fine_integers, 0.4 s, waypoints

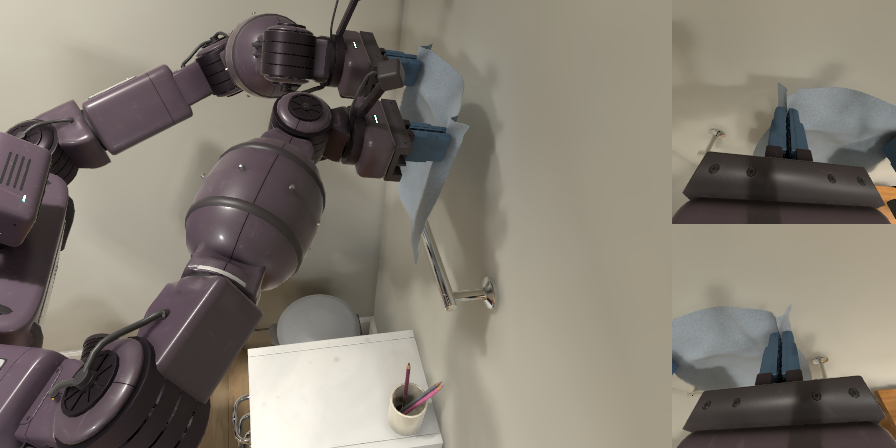R 802 -76 730, 97 0 -22, 0 -100 0, 2. L 803 83 737, 98 2 -22, 2 -100 1, 2. Camera 601 -604 1173, 10 68 -73, 99 -14 1
80191,-7611,73043,-24534,4,-19553,230,80286,8295,73740,-24436,-295,-19639,227

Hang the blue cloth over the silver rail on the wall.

85764,-7579,73406,-24486,-11,-19587,413,85794,8282,74093,-24425,-270,-19683,392
